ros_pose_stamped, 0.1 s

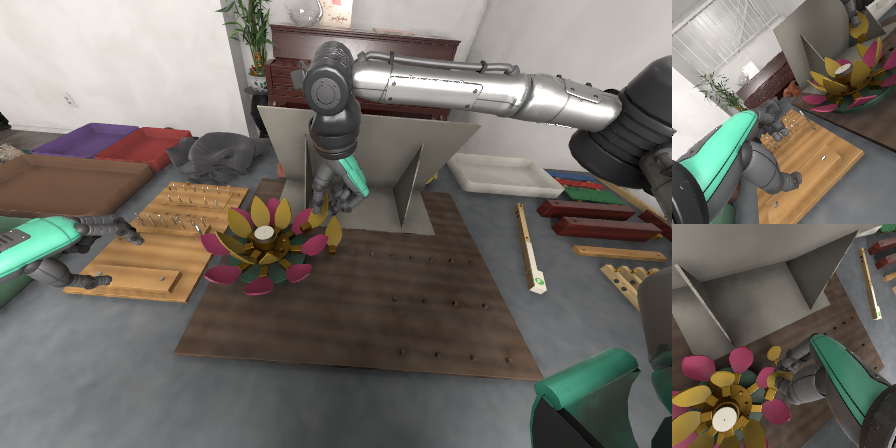R 482 -111 145, 1 44 -90, 18 -88 -43, 0, tips 14 39 123, 23 51 125, 6 53 124, -10 43 56, -22 42 51. L 491 239 96, 33 -26 -91, -71 57 -42, 58, tips 15 -10 124, 24 -84 125, 6 -83 126, -10 -41 66, -21 -39 60. Base. Camera 175 -26 425, 66 -25 -71, -29 -95 6
right_pose: {position: {x: 0.4824, y: -0.1105, z: 0.1453}, orientation: {x: -0.970, y: -0.087, z: -0.027, w: 0.227}}
right_gripper: {position: 0.0000}
right_thumb: {thumb_x: 0.0144, thumb_y: 0.0393, thumb_z: 0.1232}
right_index: {index_x: 0.0232, index_y: 0.0510, index_z: 0.1250}
right_middle: {middle_x: 0.0060, middle_y: 0.0528, middle_z: 0.1244}
right_ring: {ring_x: -0.0100, ring_y: 0.0431, ring_z: 0.0559}
right_little: {little_x: -0.0219, little_y: 0.0420, little_z: 0.0506}
left_pose: {position: {x: 0.4909, y: 0.2393, z: 0.0962}, orientation: {x: -0.422, y: 0.880, z: -0.194, w: 0.094}}
left_gripper: {position: 0.0585}
left_thumb: {thumb_x: 0.0155, thumb_y: -0.0101, thumb_z: 0.1242}
left_index: {index_x: 0.0235, index_y: -0.0837, index_z: 0.1255}
left_middle: {middle_x: 0.0061, middle_y: -0.0834, middle_z: 0.1255}
left_ring: {ring_x: -0.0100, ring_y: -0.0406, ring_z: 0.0660}
left_little: {little_x: -0.0211, little_y: -0.0390, little_z: 0.0599}
base: {forward: 0.0000, left: 0.0000, turn_left: 0.000}

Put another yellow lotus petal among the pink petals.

right_pose: {position: {x: 0.4907, y: -0.0971, z: 0.1449}, orientation: {x: -0.973, y: -0.032, z: -0.040, w: 0.225}}
right_thumb: {thumb_x: 0.0203, thumb_y: 0.0704, thumb_z: 0.1063}
right_index: {index_x: 0.0182, index_y: 0.0309, index_z: 0.1141}
right_middle: {middle_x: 0.0043, middle_y: 0.0370, middle_z: 0.1155}
right_ring: {ring_x: -0.0101, ring_y: 0.0433, ring_z: 0.0559}
right_little: {little_x: -0.0216, little_y: 0.0420, little_z: 0.0505}
left_pose: {position: {x: 0.4907, y: 0.2393, z: 0.0961}, orientation: {x: -0.423, y: 0.880, z: -0.194, w: 0.095}}
left_gripper: {position: 0.0588}
left_thumb: {thumb_x: 0.0158, thumb_y: -0.0102, thumb_z: 0.1243}
left_index: {index_x: 0.0235, index_y: -0.0846, index_z: 0.1255}
left_middle: {middle_x: 0.0061, middle_y: -0.0836, middle_z: 0.1255}
left_ring: {ring_x: -0.0100, ring_y: -0.0409, ring_z: 0.0659}
left_little: {little_x: -0.0216, little_y: -0.0396, little_z: 0.0592}
base: {forward: 0.0001, left: 0.0000, turn_left: 0.000}
